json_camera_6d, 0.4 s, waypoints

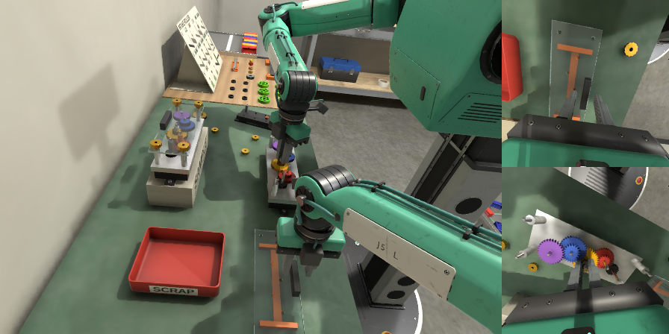R 89 -28 808, -10 78 62, 56 56 -61, 12. L 91 199 566, -10 78 62, 99 10 5, 34. Base. Camera 552, 10 -78 -62
{"right": {"position": [0.089, -0.028, 0.808], "rotation": [0.825, -0.281, 0.491, 0.556, 0.560, -0.614], "gripper": 0.012}, "left": {"position": [0.091, 0.199, 0.566], "rotation": [0.025, -0.620, 0.784, 0.994, 0.097, 0.045], "gripper": 0.034}, "base": [0.000, 0.000, 0.000]}

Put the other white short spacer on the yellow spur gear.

{"right": {"position": [0.089, -0.027, 0.808], "rotation": [0.830, -0.277, 0.484, 0.549, 0.563, -0.618], "gripper": 0.027}, "left": {"position": [0.091, 0.199, 0.566], "rotation": [0.025, -0.620, 0.784, 0.994, 0.097, 0.045], "gripper": 0.034}, "base": [0.000, 0.000, 0.000]}
